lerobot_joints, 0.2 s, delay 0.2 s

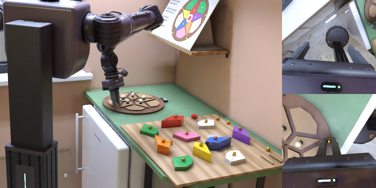R joints 95 21 -124 98 -71 2 95, 421 -155 48, -8 -23 -97, -94 34 0, 14. L joints -9 139 43 124 -77 53 154, 358 218 415, 0 0 -100, 0 -100 0, 110. Torso joints 842. Base. Camera -1447 -763 755, 92 24 -32, 27 -96 5
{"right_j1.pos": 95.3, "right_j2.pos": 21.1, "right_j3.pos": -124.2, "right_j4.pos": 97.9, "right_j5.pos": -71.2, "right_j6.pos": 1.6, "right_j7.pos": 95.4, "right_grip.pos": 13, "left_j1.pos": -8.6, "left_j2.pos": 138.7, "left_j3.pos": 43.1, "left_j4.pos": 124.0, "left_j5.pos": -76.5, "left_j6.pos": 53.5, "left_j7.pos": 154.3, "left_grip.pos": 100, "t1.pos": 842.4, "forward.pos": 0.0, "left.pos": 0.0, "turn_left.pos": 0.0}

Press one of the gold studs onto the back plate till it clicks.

{"right_j1.pos": 94.3, "right_j2.pos": 21.2, "right_j3.pos": -124.8, "right_j4.pos": 97.2, "right_j5.pos": -70.5, "right_j6.pos": 0.8, "right_j7.pos": 94.9, "right_grip.pos": 0, "left_j1.pos": -8.6, "left_j2.pos": 138.7, "left_j3.pos": 43.1, "left_j4.pos": 124.1, "left_j5.pos": -76.5, "left_j6.pos": 53.5, "left_j7.pos": 154.3, "left_grip.pos": 100, "t1.pos": 842.4, "forward.pos": 0.0, "left.pos": 0.0, "turn_left.pos": 0.0}
